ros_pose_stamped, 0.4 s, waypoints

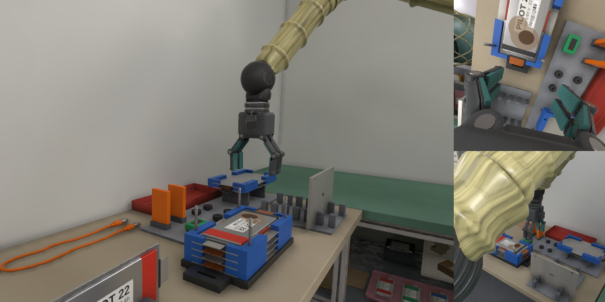R 735 -162 985, -1 0 -100, 96 -28 -1, 98. Base. Camera 596 612 1130, 27 -96 -13, -96 -27 3
pose: {position: {x: 0.7350, y: -0.1618, z: 0.9846}, orientation: {x: -0.801, y: -0.599, z: 0.005, w: 0.003}}
gripper: {position: 0.0975}
base: {forward: 0.0000, left: 0.0000, turn_left: 0.000}

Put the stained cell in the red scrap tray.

pose: {position: {x: 0.7318, y: -0.0329, z: 0.9615}, orientation: {x: -0.799, y: -0.602, z: 0.000, w: 0.002}}
